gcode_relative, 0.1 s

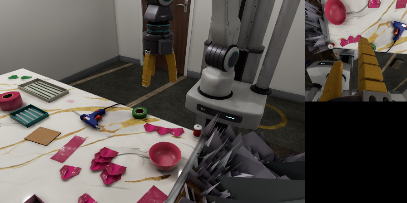R 368 -122 204, 0 0 -100, 37 -93 0, 76. Camera 846 155 466, -72 -44 -53, -52 85 0

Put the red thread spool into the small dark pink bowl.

G91 G1 X-6.3 Y19.4 Z-9.0 A0.2 B0.3 C3.9 S66.3
